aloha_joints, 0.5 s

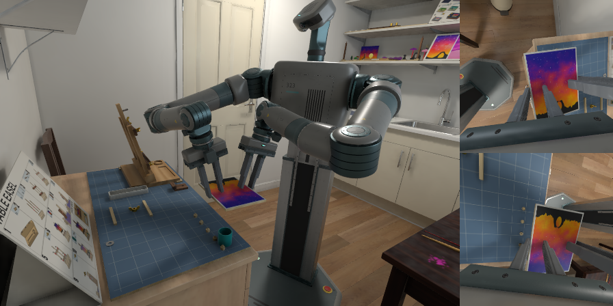R joints 64 38 -67 114 89 -101 11, 483 -147 950, -24 12 -96, -85 45 27, 33. L joints 76 3 -94 130 61 -98 7, 374 -89 948, 24 -13 -96, 85 -45 27, 33. Torso joints 763. Base. Camera 1103 275 1324, -82 -49 -31, -53 85 5
[1.323, 0.045, -1.632, 2.274, 1.061, -1.719, 0.128, 0.26, 1.112, 0.661, -1.166, 1.984, 1.551, -1.770, 0.190, 0.26, 0.763, 0.000, 0.000, 0.000]

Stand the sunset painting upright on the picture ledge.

[1.326, 0.042, -1.638, 2.277, 1.035, -1.723, 0.134, 0.23, 1.105, 0.660, -1.164, 1.986, 1.570, -1.766, 0.188, 0.23, 0.763, -0.016, -0.068, -0.195]
